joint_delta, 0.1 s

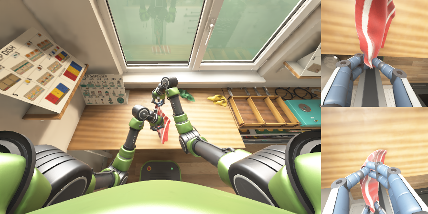R joints -20 22 98 -146 102 -57, 546 4 1034, 0 -7 -100, -1 -100 7, 0, tips 0 -17 142, 12 -9 142, -12 -8 142. L joints -23 -6 127 -139 98 -53, 367 16 1008, -1 -7 -100, -1 -100 7, 0, tips 0 3 145, 12 -15 147, -12 -14 147. Torso joints 717. Base. Head 0 58. Camera 102 0 1709, 53 0 -85, 0 -100 0

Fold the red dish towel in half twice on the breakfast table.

R469505460487457504500t500518492i500488492m500488492 L547474494513504447500t500471480i500524488m500527487 B500500500
